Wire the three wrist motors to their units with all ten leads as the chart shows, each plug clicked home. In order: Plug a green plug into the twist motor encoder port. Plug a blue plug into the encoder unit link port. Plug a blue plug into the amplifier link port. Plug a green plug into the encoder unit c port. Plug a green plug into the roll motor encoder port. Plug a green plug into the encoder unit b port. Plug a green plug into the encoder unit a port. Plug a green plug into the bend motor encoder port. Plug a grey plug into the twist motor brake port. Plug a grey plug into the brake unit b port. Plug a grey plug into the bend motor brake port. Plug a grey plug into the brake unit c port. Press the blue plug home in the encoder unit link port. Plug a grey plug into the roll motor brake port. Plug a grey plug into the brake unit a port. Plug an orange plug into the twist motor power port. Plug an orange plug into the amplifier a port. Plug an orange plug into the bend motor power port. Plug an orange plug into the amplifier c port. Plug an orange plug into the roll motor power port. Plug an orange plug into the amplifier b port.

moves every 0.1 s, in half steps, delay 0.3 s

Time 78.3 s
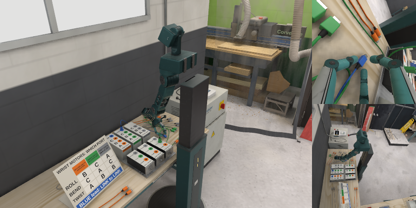C529 R508807677552558437452459422034t500475652i522513652m478513653e497731651

R503502497
R500504500
R498504501
hold
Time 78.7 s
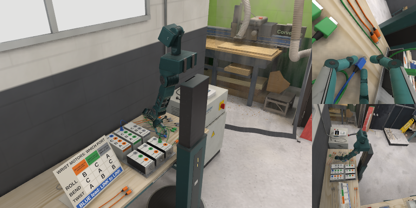C529 R509807675552557437452459423034t500475652i522513652m478513653e499733648

R498502501
R499504498
R499504498
R500504500
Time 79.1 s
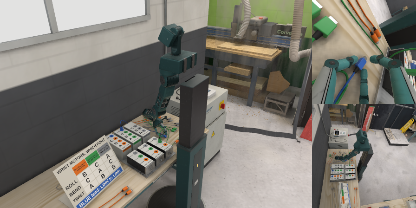C529 R509808675552557437452459423034t500475652i522513652m478513653e498732649

R501504502
R500500500
hold
hold
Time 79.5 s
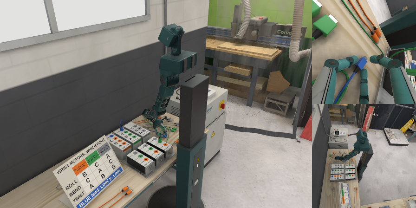C529 R509809675553557437452459423034t500475652i522513652m478513653e498732649

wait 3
Rm501500500
Rt500504500i496498500m504497500
hold
Rt500505500i496498500m505497500
Rt500505500i496498500m505497500
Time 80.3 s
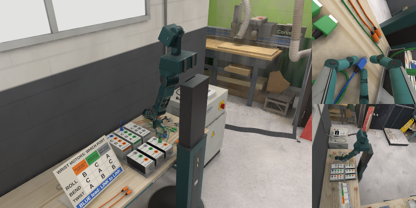C529 R509809675552557437452459422033t500475652i522513652m478512653e498732649

Rt500504500i496498500m505497500
Rt500502500i496498500m502499500
Rt500499500i496498500m500500499
Ri496498500
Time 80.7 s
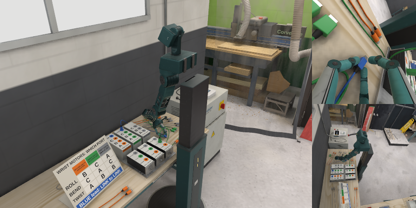C529 R509809675552557437452459423023t500480652i518510652m483510653e498732649

Ri496497500
Ri496497500
Ri495497500
Ri495497500
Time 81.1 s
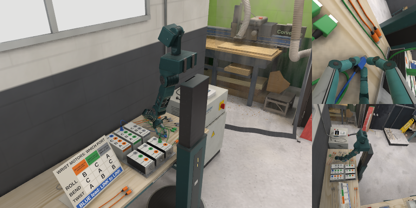C529 R509809675552557437452459423019t500480653i513508653m484509653e498732649

Ri495497500
Rt500502499i498499499m502499499
Rt500511495i489494492m513493493
Rt500519491i480489484m522487486
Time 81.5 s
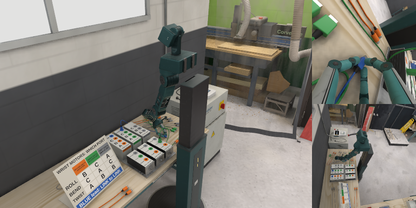C529 R509809675552557437452459423015t500480653i508505653m484509653e498732649

Rt500522488i478487480m526485482
Ri482490485m526485482
Rt500514493i490494493m519489488
Rt500515492i489494492m522487486
